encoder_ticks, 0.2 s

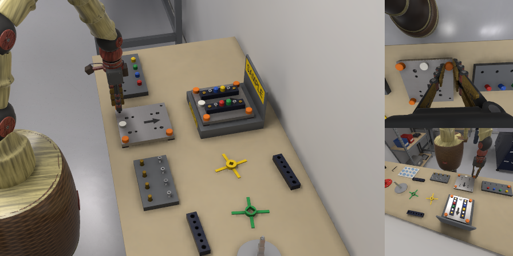R joints -47 21 35 98 0 25 47, 376 378 60, 1 1 -100, 0 100 1, 22. Torso joints 265. Base. Camera 308 -1055 1298, 17 70 -69, 97 -23 0
1508,2284,2450,3168,2049,2327,2585,22,265,0,0,2048

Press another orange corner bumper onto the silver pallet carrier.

1510,2287,2451,3167,2049,2324,2583,0,265,0,0,2048
